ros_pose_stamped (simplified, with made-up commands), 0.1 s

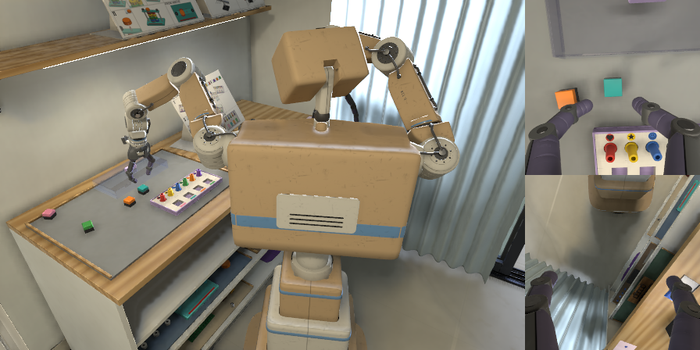R 407 -51 1080, 0 0 -100, 0 100 0, 126, tips 0 -74 146, 0 74 147. L 278 652 871, 7 16 -99, 91 -42 0, 47, tips 0 32 146, 0 -31 147. Base. Camera -800 24 1600, 83 13 -54, 14 -99 -2
right_pose: {position: {x: 0.4071, y: -0.0513, z: 1.0804}, orientation: {x: 0.000, y: -1.000, z: 0.001, w: 0.001}}
right_gripper: {position: 0.1261}
right_thumb: {thumb_x: 0.0000, thumb_y: -0.0744, thumb_z: 0.1461}
right_index: {index_x: 0.0000, index_y: 0.0736, index_z: 0.1467}
left_pose: {position: {x: 0.2784, y: 0.6520, z: 0.8708}, orientation: {x: -0.839, y: -0.537, z: -0.073, w: 0.046}}
left_gripper: {position: 0.0465}
left_thumb: {thumb_x: 0.0000, thumb_y: 0.0317, thumb_z: 0.1464}
left_index: {index_x: 0.0000, index_y: -0.0315, index_z: 0.1467}
base: {forward: 0.0000, left: 0.0000, turn_left: 0.000}

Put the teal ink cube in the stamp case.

right_pose: {position: {x: 0.4069, y: -0.0511, z: 1.0805}, orientation: {x: 0.000, y: -1.000, z: 0.001, w: 0.001}}
left_pose: {position: {x: 0.2785, y: 0.6531, z: 0.8672}, orientation: {x: -0.839, y: -0.538, z: -0.073, w: 0.046}}
left_thumb: {thumb_x: 0.0000, thumb_y: 0.0309, thumb_z: 0.1463}
left_index: {index_x: 0.0000, index_y: -0.0317, index_z: 0.1467}
base: {forward: -0.0002, left: 0.0002, turn_left: 0.000}
